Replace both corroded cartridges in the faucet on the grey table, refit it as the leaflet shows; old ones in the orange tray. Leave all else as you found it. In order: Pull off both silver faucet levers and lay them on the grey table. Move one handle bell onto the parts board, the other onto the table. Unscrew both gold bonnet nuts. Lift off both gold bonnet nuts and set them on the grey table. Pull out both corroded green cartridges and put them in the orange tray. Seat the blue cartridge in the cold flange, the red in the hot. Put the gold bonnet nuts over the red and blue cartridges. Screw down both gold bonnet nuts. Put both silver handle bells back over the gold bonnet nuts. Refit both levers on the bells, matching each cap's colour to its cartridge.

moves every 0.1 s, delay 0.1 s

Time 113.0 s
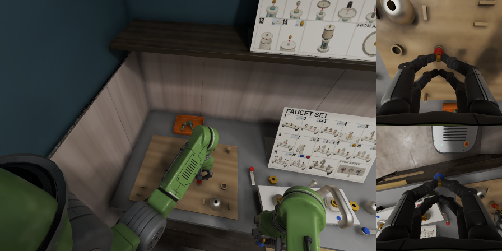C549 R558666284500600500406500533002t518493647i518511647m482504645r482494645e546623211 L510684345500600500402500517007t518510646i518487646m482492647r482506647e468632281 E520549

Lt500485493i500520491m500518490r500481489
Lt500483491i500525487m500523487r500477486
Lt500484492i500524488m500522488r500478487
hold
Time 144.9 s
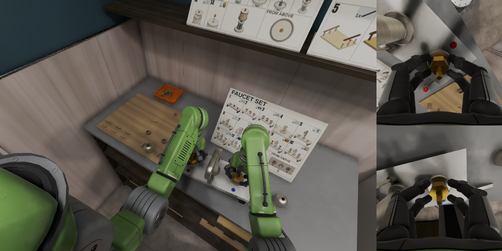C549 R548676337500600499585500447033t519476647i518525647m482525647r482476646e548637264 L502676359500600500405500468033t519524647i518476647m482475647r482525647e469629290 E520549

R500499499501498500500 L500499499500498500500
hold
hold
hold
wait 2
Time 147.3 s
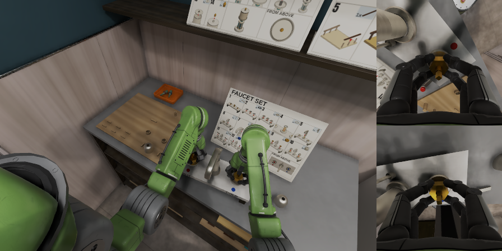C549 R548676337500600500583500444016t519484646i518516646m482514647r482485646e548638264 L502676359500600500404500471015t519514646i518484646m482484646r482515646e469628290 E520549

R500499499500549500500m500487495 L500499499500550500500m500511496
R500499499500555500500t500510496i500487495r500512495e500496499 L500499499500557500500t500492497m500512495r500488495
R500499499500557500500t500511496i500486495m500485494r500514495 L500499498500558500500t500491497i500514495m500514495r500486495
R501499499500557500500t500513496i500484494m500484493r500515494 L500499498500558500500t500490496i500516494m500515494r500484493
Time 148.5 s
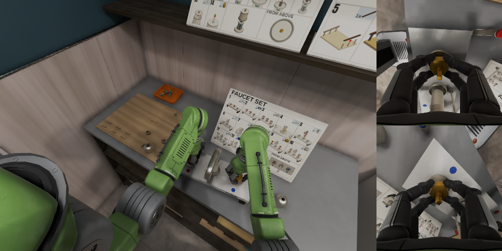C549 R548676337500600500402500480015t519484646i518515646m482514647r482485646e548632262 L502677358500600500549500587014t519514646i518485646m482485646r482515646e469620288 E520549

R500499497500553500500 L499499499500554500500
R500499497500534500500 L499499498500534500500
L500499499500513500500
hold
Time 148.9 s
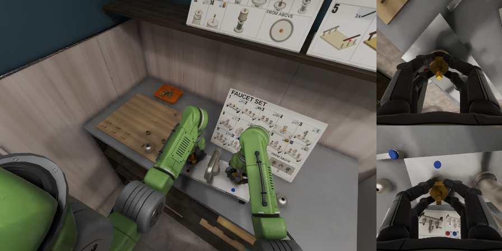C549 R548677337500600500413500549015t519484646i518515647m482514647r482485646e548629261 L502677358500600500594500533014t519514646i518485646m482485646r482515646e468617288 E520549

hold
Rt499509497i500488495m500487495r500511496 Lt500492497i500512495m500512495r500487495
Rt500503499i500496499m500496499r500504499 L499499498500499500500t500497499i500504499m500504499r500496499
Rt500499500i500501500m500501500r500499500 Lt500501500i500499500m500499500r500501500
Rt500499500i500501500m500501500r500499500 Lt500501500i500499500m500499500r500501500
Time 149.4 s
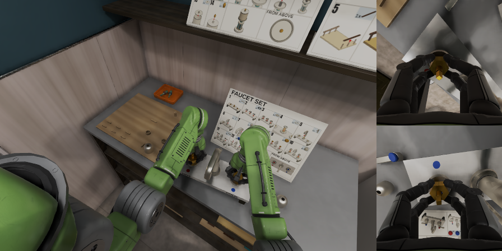C549 R548676337500600500414500550017t519484647i518517647m482516647r482485646e548629261 L502676358500600500595500531016t519516646i518484647m482484647r482516647e469617288 E520549

Rt500498500i500501500m500501500r500498500 Lt500501500i500498500m500498500r500501500
R499499498500497500500t500497500i500502500m500501500r500498500 L500499499500498500500t500502500i500498500m500498500r500502500
R499499498500490500500t500494500i500505500m500506499r500494500e500505503 L500499499500490500500t500505500i500494500m500494500r500505500e501499502
R500500499500479500500t500494500i500506500m500508499r500492500 L500499499500480500500t499508500i500494500m500493500r500507500
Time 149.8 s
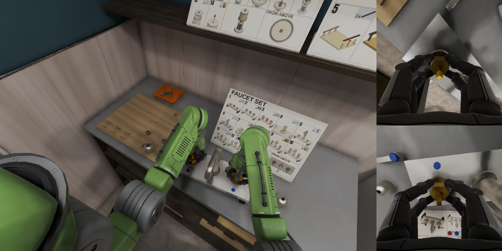C549 R548676337500600500412500547022t519481647i518519647m482518647r482482647e548629261 L502676359500600500594500534021t519518647i518482647m482482647r482518647e469617289 E520549

R500500499500463500500r500494500 L500499499501464500500t500506500i500495500
R500499499500450500500m500503500r500497500 L500499500501450500500t500502500r500503500
R500499499500444500500 L500500499500444500500
R500499500500443500500 L500499499500443500500
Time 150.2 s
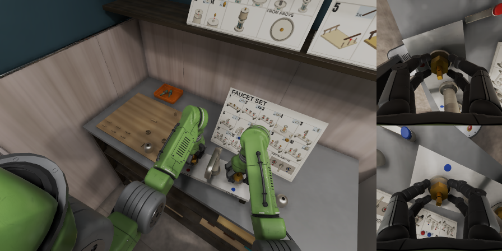C549 R548676337500600500400500490032t519476647i518524647m482525647r482475647e548631262 L502676359500600500559500581033t519525647i518476647m482476647r482525647e469618289 E520549

R500500499500443500500e500502503 L500499499500443500500e500506501
R500499499500443500500 L500499499500443500500
R500499498500443499500 L500499499500443500500
R500499499500443499500 L500500498500442500500
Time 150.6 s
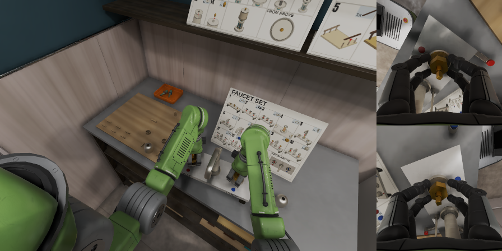C549 R548676337500600500450500413032t519476647i518524647m482525647r482475647e548633263 L502676359500600500469500595032t519524647i518476647m482475647r482525647e469622289 E520549

R500499499500443500500 L500500499500442500500
R500499499500443500500 L500499499500443500500
R500500499500443500500 L499499499500443500500
R499500499500442500500e500502502 L500499499500442500500e501505501
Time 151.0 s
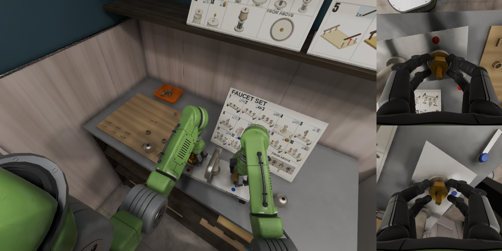C549 R548676337500600500532500405032t519476647i518524647m482525647r482475647e548635263 L502676359500600500408500538032t519524647i518476647m482475647r482525647e469626290 E520549

R500499499500443500500 L500500499500442500500
R500499499500447500500 L500499499500447500500
R500499499500466500500 L500499499501467500500
L500500499500487500500
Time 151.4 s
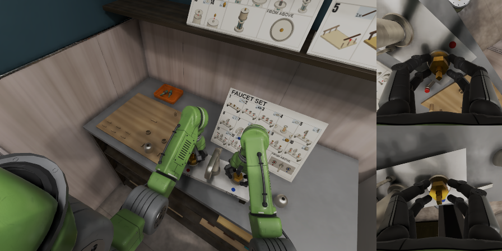C549 R548676337500600500585499447032t519476647i518524647m482525647r482475647e548636264 L502676359500600500404500471032t519524647i518476647m482475647r482525647e469628290 E520549

L500500499500498500500
hold
Rt500503500i500496500m500497500r500503500 Lt500497500i500503500m500503500r500496500
R500500499500501500500t500505500i500494500m500495500r500505500 L500499499500501500500t500495500i500505500m500505500r500494500
R500500499500502500500t500505500i500494500m500495500r500505500 Lt500495500i500505500m500505500
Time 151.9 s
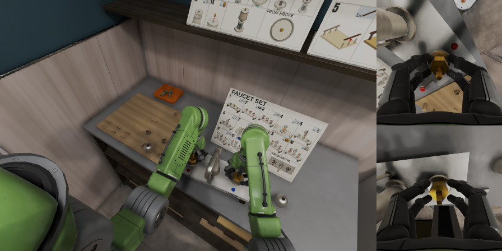C549 R548676337500600500587500451031t519476647i518523647m482524647r482476647e548638264 L502676359500600500406500467031t519523647i518476647m482476647r482524647e469629290 E520549

Rt500505500i500494500m500495500r500505500 L500499499500501500500t500495500i500505500m500505500r500494500
R500499499500501500500t500505500i500494500m500495500r500505500 Lt500495500i500505500m500505500r500494500
Rt500505500i500494499m500495500r500505500 Lt500495500i500505500m500505500r500494500
Rt499500500i500499499m500495500r500505500 Lt500499500i500505500m500505500r500499500
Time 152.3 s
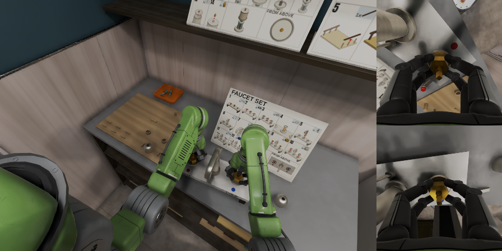C549 R548676337500600500586499449018t519483647i518516648m482518647r482483647e548638264 L502676359500600500405500468018t519516647i518483647m482483647r482517647e469629290 E520549

Ri500499499m500495500r500501500 Lt500497498i500505498m500504498r500494497
Rt500505498i500492497m500496498r500505498 L500500499500501500500t500493497i500511496m500510496r500488495
Rt500510497i500486496m500491496r500511496 Lt500488495i500516493m500516493r500482492
R499500499501501500500t500511496i500486495m500489495r500513495 L500499499500501500500i500516493r500482493
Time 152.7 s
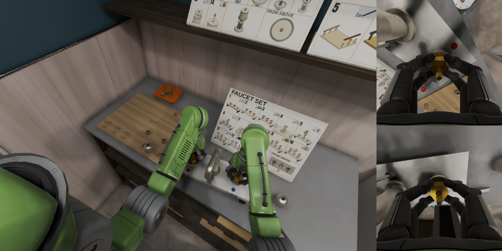C549 R548676337500600500586499449016t519483647i518515647m482515646r482484647e548638264 L502676359500600500405500469015t519515646i518484647m482484646r482515646e469629290 E520549

R499499499501509500500 L500499499500508500500i500516493
R500499499500520501500 L500499499500520500500
R500499499500536501500i500486494m500488495e501499502 L500499499500536500500
R500499499500549500500i500487495m500489496r500511496 L500499499500549500500m500515494
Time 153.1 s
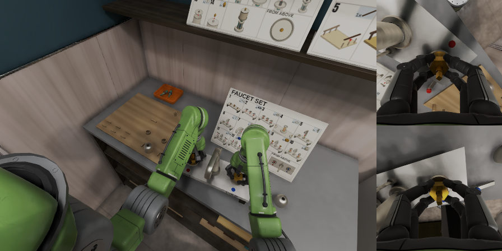C549 R548676337500600500567500426015t519484647i518515647m482515646r482485646e548637264 L502676359500600500400500498014t519515646i518485646m482485646r482515646e469628290 E520549

R500499499500555500500i500486495 L500499499500556500500
R500499499500557500500t500511496i500485494m500487495r500514495 L500499499500558500500
R500499499500557500500t500512495i500483493m500485494r500515494 L500499499500557500500
R500499499500557500500t500513495i500482493r500516493 L500499498500557500500
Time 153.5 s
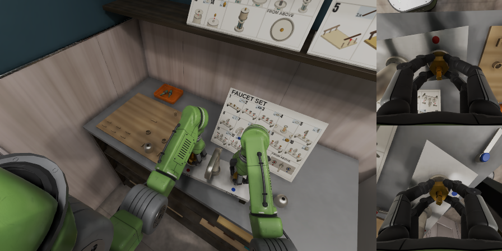C549 R548676337500600500501500400015t519484647i518515647m482515646r482485646e548636263 L502676359500600500424500565014t519514646i518484646m482485646r482515646e469625290 E520549

R500499498500557500500 L500499498500557500500
R500499498500557500500 L500499499500557500500
R500499498500557500500e500496500 L500499498500558500500
R500499498500557500500 L499499498500557500500
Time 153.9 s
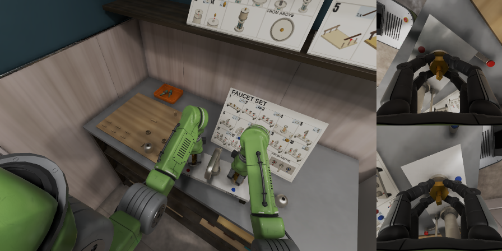C549 R548676337500600500426500433014t519484647i518514647m482515646r482485646e548632262 L502676359500600500498500600014t519514646i518484646m482485646r482515646e469622289 E520549

R500499498500557500500 L499499498500557500500
R500499498500557500500e500496500 L499499499500557500500e500489500
R500499498500557500500 L500499499500557500500
R500499498500553500500 L499499499500553500500
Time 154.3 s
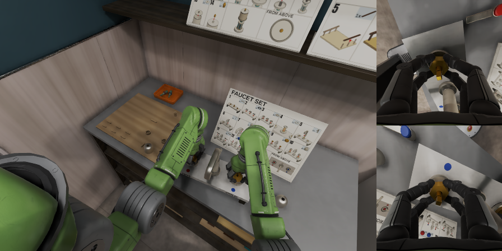C549 R548677337500600500401500511014t519484647i518515647m482515646r482485646e548631262 L502677359500600500574500567014t519514646i518484646m482485646r482515647e469619289 E520549

R500499498500534500500 L499499498501534500500
L499499499501513500500
hold
hold
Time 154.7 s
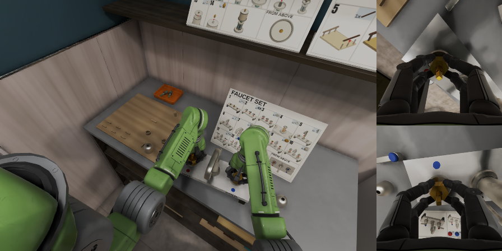C549 R548677337500600500413500550014t519484647i518515647m482515646r482485646e548630262 L502677359500600500595500532014t519514646i518485646m482485646r482515647e468617288 E520549

Rt500509497i500486495m500488496r500512496 L499499499500499500500t499492497i500512495m500512495r500487495
Rt500503499i500495499m500496499r500504499 Lt500497499i500504499m500504499r500495499
Rt500499500i500501500m500501500r500499500 Lt500501500i500499500m500499500r500501500
Rt500499500m500501500r500499500 Lt500501500i500499500m500499500r500501500
Rt500498500i500501500m500501500r500498500 Lt500501500i500498500m500498500r500501500
R500500498500497500500t500498500i500502500m500502500r500498500 L500499499500498500500t500502500i500498500m500498500r500502500
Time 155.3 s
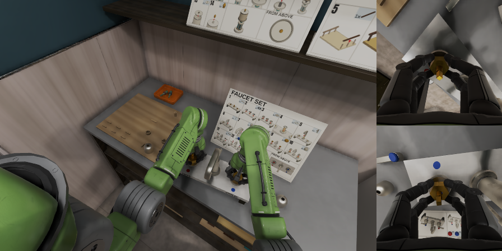C549 R548677337500600500413500549019t519482647i518517647m482517647r482483647e548630262 L502677359500600500595500533018t519517646i518483647m482483646r482518647e469617289 E520549

R500500498500490500500t500495499i500507499m500505499r500495499 L500499499500490500500t500505500i500495500m500494500r500506500
R500500499500480500500t500494499i500508499m500508499r500493499 L500499499500480500500t500508500i500494500m500494500r500508499
R500499499500464500500t500495500m500506500r500494500 L500499499500464500500t500506500i500495500m500495500r500506499
R500499499500450500500i500503500 L500499499500450500500r500502500
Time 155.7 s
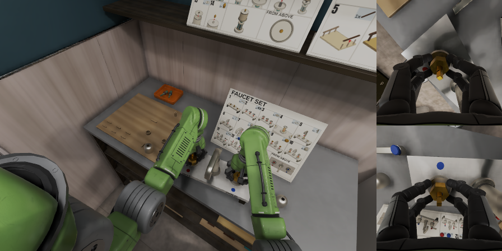C549 R548677337500600500404500529030t519477646i518523647m482523646r482478646e548630262 L502677359500600500585500552030t519523647i518478647m482478646r482523647e469617289 E520549

R500499499501443500500m500501500 L500500498500444500500
R499499499500442500500 L500500499500443500500i500499500
R499499499500442500500 L500499499500443500500
R500499499500443500500 L500499499500442500500
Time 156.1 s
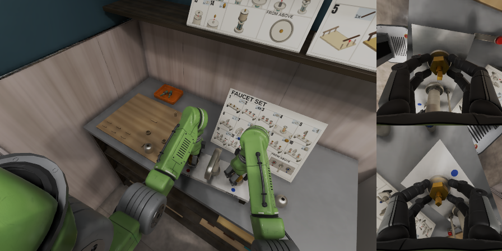C549 R548677337500600500414500449034t519475647i518525647m482525646r482476647e548633262 L502677359500600500520500598033t519525647i518476647m482476647r482524647e469621289 E520549

R500500499500443500500 L500500499500442500500e501504501
R500499500501442500500 L500499499500443500500
R500499499500442500500 L500499499500443500500
R500498499500443500500 L500499499500443500500
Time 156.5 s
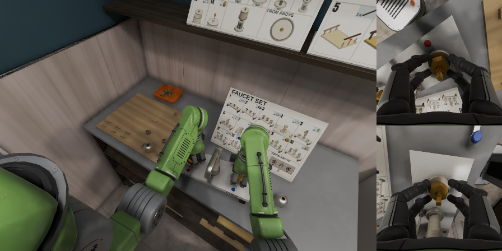C549 R548676337500600500482500402034t519475647i518525647m482525646r482476647e548635263 L502676359500600500439500579034t519525647i518475647m482476647r482524647e469623289 E520549

R500500499500442500500 L500500499500443500500
R500500499501444500500 L500500499500444500500
R500500498500450500500 L500499499500450500500
R500499499500456500500 L500499499500457500500
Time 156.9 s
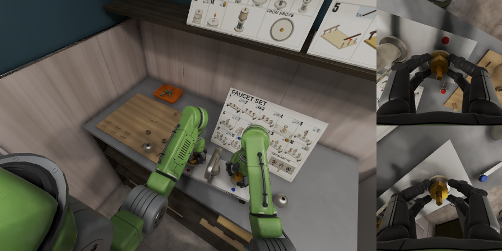C549 R548676337500600500567500426034t519475647i518525647m482525646r482476647e548637264 L502676359500600500400500500034t519525647i518475647m482476647r482524647e469628290 E520549

R500499499500463500500 L500499499500464500500
R500499499500479500500 L499500499500478500500
R500499499500493500500
L500499499
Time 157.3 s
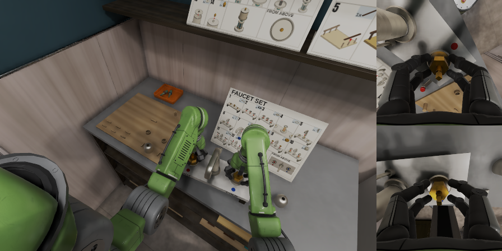C549 R548676337500600500588500453034t519475647i518525647m482525646r482476647e548638264 L502676359500600500406500466034t519525647i518475647m482476647r482524647e469629290 E520549

hold
Rt500504500i500497500m500498500r500503500 Lt499497500i500504500m500503500r500496500
R500500499500502500500t500505500i500495500m500496500r500505500 Lt499495500i500505500m500505500r500494500
Rt500505500i500495500r500505500 L500499499500501500500i500505500
R500499499500502500500t500505500i500495500m500496500r500505500 Lt500495500i500505500m500505500r500494500
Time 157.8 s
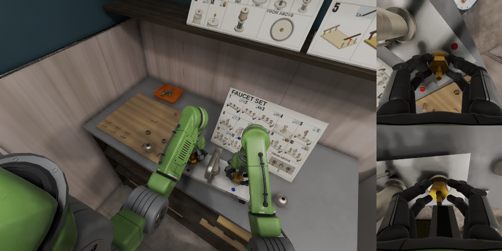C549 R548676337500600500588500452026t519479647i518522647m482523646r482479647e548639265 L502676359500600500406500467026t518521646i518479647m482479647r482520647e469629290 E520549

Rt500505500i500495500m500496500r500505500 L500499499500501500500t500495500i500505500m500505500r500494500
Rt500505500i500495500m500496500r500505500 Lt500495500i500505500m500505500r500494500
Rt499500500i500495500m500496500r500505500 Lt500495500i500502500m500505500r500499500
Ri500499500m500496501r500501500 Lt500498499i500505498m500504498r500494498
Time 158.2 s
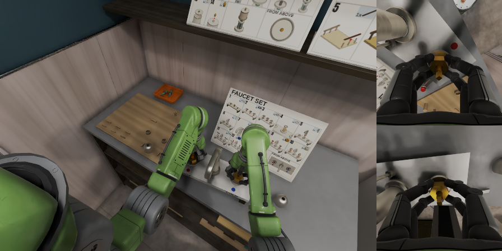C549 R548676337500600500587500451018t519483647i518517647m482519646r482483647e548639265 L502676359500600500405500468018t518517647i518483647m482483647r482516647e470629290 E520549

R500500498m500496500 Lt500494497i500512495m500511496r500488495
Rt500505499i500494498m500497499r500506498 Lt500489495i500517493m500516493r500482492
R500500499500501500500t500510497i500488496m500492496r500513495 L500499498500502500500i500517493m500516493r500482492
R500499499500509500500t500514495i500483493m500486494r500518493 L500499498500510500500
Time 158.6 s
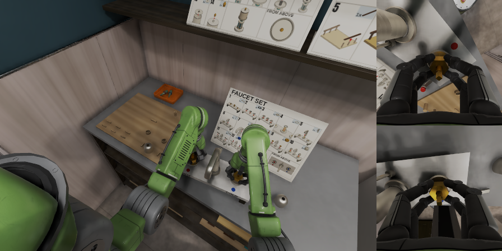C549 R548676337500600500587500451017t518483647i518516647m482516647r482484647e548639264 L502676359500600500405500468015t518515646i518484646m482485646r482515647e469629290 E520549

R500499498501520500500i500482493m500485494r500518493 L500499499500521500500
R500499498501533500500m500485494r500517493 L500499498500536500500
R500499498500544500500 L500499498501548500500
R500499498500550500500r500516493e500497501 L500499498500553500500
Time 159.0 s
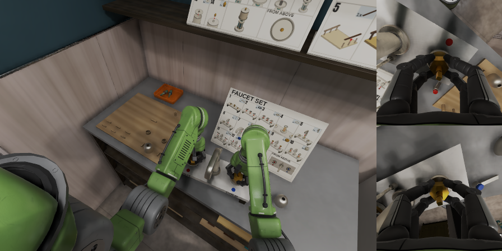C549 R548676337500600500564500423015t518484647i518515647m482516646r482486646e548638263 L502676359500600500400500508015t518515646i518484646m482485646r482515646e469628290 E520549

R500499498500551500500 L500499498500554500500
R500499498500550500500 L500499498500554500500
R500499498500550500500e500497500 L500499498500554500500e500489499
R500499498500550500500 L500499498500555500500
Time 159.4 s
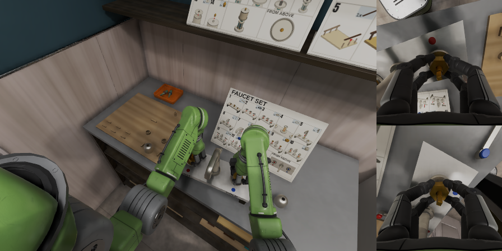C549 R548676337500600500495500400014t518484647i518515647m482515646r482486646e548637263 L502676358500600500436500577015t518515646i518484646m482485646r482515646e469625289 E520549

R500499498500551500500 L500499498500555500500
R500499498500550500500 L500499498501554500500
R500499498500550500500 L500499498501554500500
R500499498500550500500 L500499498500554500500
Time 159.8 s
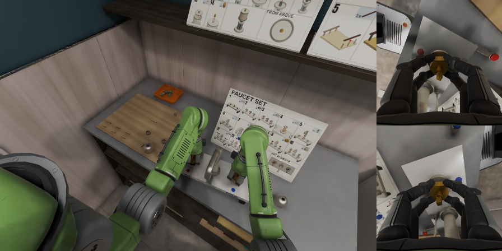C549 R548677337500600500422500437014t518484647i518515647m482515646r482486646e548635262 L502677358500600500521500598015t518515646i518484646m482485646r482515646e469621288 E520549

R500499498500546500500 L500499499500549500500
R500499498500528500500 L499499499500530500500
hold
hold
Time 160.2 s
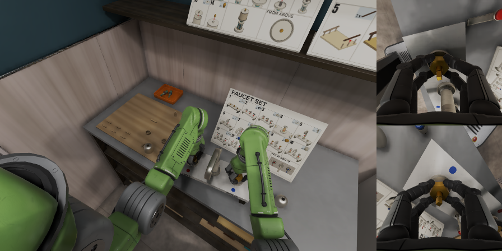C549 R548677337500600500403500476014t518485647i518515647m482516646r482486646e548633262 L502677359500600500563500578015t518515646i518484646m482485646r482515646e469619289 E520549

Ri500484494r500515494 Lt500491496i500515494m500514494r500484493
Rt500506498i500492498m500493498r500507498 Lt500496498i500507497m500507497r500492497
Rt500499500i500499500m500500501r500501500 Lt500501500i500500501m500500501r500500501
Ri500501500m500501500r500499500 Li500499500m500499500r500501500
Rt500499500i500501500m500501500r500499500 Lt500501500i500498500m500499500r500501500
Rt500498499i500502499m500502499r500498499 Lt500502499i500498499m500498499r500502499
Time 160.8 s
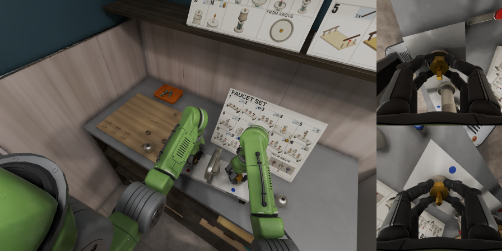C549 R548677337500600500403500476018t518483647i518517647m482517647r482484647e548633262 L502677359500600500563500578018t519517646i518483647m482483647r482517647e469619289 E520549

R500499499500498500500t500497499i500503499m500503499r500498499 L500499499500498500500t500503500i500497500m500497500r500503500
R500499499500490500500t500493500i500508500m500508500r500492500 L500499499500490500500t500507500i500494500m500493500r500508499
R500499499500480500500i500507500r500492500 L500499499500480500500r500507500
R500499499500465500500m500504500r500495500 L500499499500466500500i500496500r500504500
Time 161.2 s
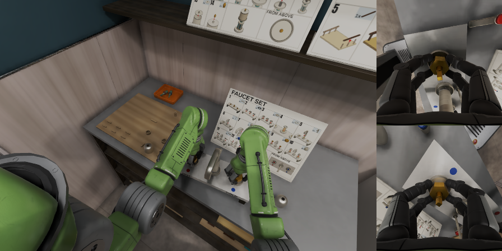C549 R548677337500600500406500466028t518477647i518522647m482523646r482478647e548633263 L502677359500600500554500584028t519522646i518479646m482479646r482522646e469620289 E520549

R500500499500454500500t500499500 L500500499500455500500
R500499499500449500500 L500499499501449500500
R500499499500447500500 L500499499500448500500e500504501
R499499499500447500500 L500499498500448500500
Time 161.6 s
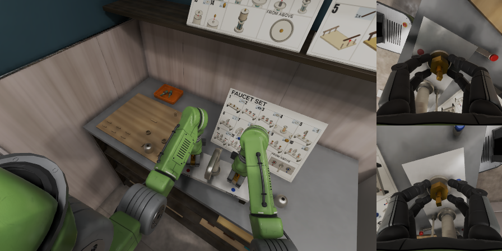C549 R548677337500600500448500415033t518475647i518525646m482525646r482475647e548635263 L502676359500600500490500600033t519525646i518476646m482476646r482525647e469622289 E520549

R499500499500448500500 L500500499500448500500
R500499499500448500500 L500499499500448500500
R500499499500447500500 L500499499500448500500
R500499499500447500500 L500500499500448500500
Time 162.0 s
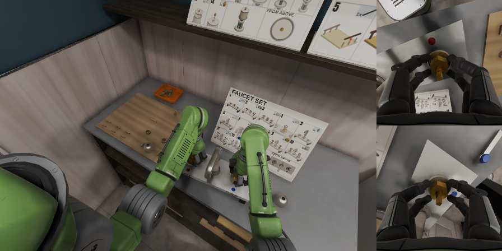C549 R548676337500600500523500403033t518475647i518525646m482525646r482475647e548636264 L502676359500600500424500565033t519525646i518476646m482476646r482525647e469624290 E520549

R500499499500451500500 L500500499500451500500
R500500499500469500500 L500499499500470500500
L500499499500489500500
hold
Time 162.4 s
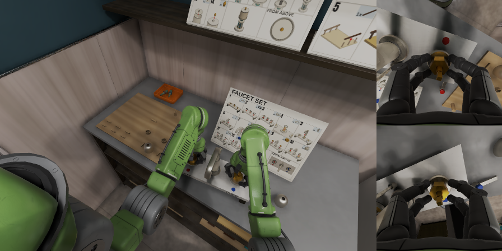C549 R548676337500600500572500431033t518475647i518525646m482525646r482475647e548638264 L502676359500600500401500514033t519525646i518476646m482476646r482525647e469627290 E520549

hold
Rt500503500i500497500m500498500r500503500 L500500499500502500500t500499500i500502500m500502500r500497500
R500499499500501500500t500505500i500495500m500496500r500505500 Lt500496500i500505500m500504500r500495500
Rt500505500 L500499499500502500500r500495500
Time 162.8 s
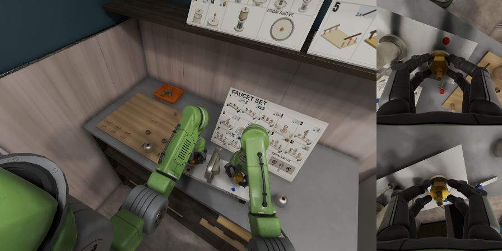C549 R548676337500600500572500431028t518478647i518522646m482523646r482478647e548638264 L502676359500600500401500515030t519523646i518478646m482477646r482522647e469627290 E520549

R500499499500501500500t500505500i500495500m500496500r500505500 Lt500496500i500505500m500504500r500495500
Rt500505500i500495500m500496500r500505500 Lt500497500i500505500m500504500r500495500
Rt500505500i500495500m500496500r500505500 Lt500496501i500505500m500504500r500495500
Rt500501500i500495500m500496500r500505500 Li500505500m500504500r500495500
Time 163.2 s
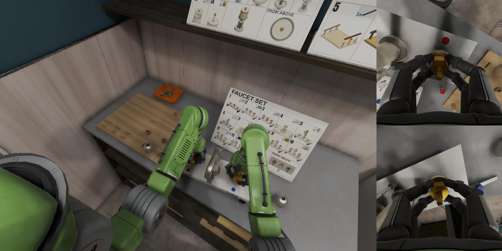C549 R548676337500600500571500430019t518483647i518518647m482519646r482483647e548638264 L502676359500600500401500516020t519519646i518483647m482482646r482518647e469627290 E520549

Ri500500499m500496500r500502500 Lt500496501i500499500m500504501r500500499
Rt500500499i500500499m500496500r500500499 Lt500494500i500499500m500500501
R500500498500501500500t500506498i500493498m500496499r500507498 L500500499500501500500t500497498i500506498m500503498r500494498
R500500499500508500500t500510496i500487496m500491496r500512495 L500500499500509500500t500494496i500513495m500510495r500487496
